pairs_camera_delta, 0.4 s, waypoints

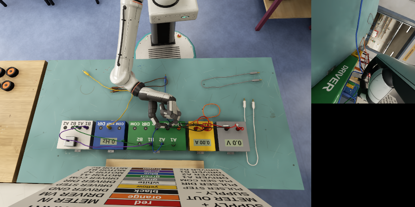R 57 103 671, 26 96 -8, 97 -26 2, 0, tips 24 53 155, 26 79 158, 9 64 89, -14 61 79, -31 60 72. Base. Camera 774, -5 -32 -95

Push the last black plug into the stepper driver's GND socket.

position x=+2 y=+4 z=+10 rotation rx=-2.1 ry=+1.0 rz=-0.3 thumb thumb_x=+3 thumb_y=+10 thumb_z=-5 index index_x=+2 index_y=-9 index_z=-5 middle middle_x=+0 middle_y=+0 middle_z=+0 ring ring_x=+0 ring_y=+0 ring_z=+0 little little_x=+0 little_y=+0 little_z=+0 | base forward=+0 left=+0 turn_left=+0.0
